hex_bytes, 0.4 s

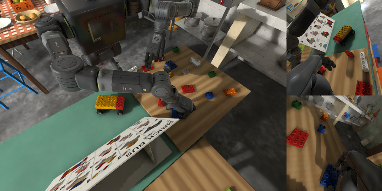R 162 560 279, -1 100 0, 99 1 -17, 35, tips 15 13 111, 15 81 112, 6 44 74, -10 40 66, -22 39 60. L 40 480 526, 0 100 0, 36 0 93, 77, tips 15 0 124, 24 -93 125, 6 -92 125, -10 -40 66, -21 -39 60. Base. Camera 592, 0 84 55, 100 1 0

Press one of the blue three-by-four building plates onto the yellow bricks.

7FE80981A800800800A3A8008008008008008008008008008008008008008008008027F9801800800800329800800800800800800800800800800800800800800800800800800
